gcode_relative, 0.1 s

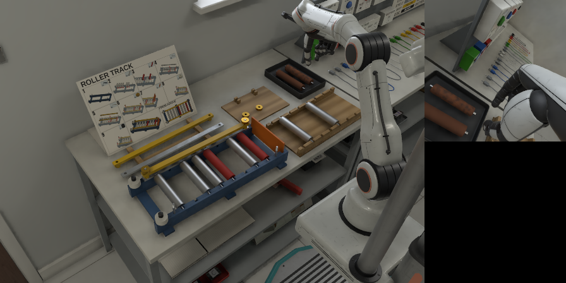R 679 -383 168, 1 0 -100, 4 -100 0, 16, tips 21 40 176, 22 94 178, 9 61 103, -14 57 93, -30 55 83. Base. Camera -255 830 1106, 58 -42 -70, -59 -81 0

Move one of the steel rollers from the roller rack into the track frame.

G91 G1 X-1.3 Y-0.4 Z0.7 A0.0 B0.0 C0.0 S16.5
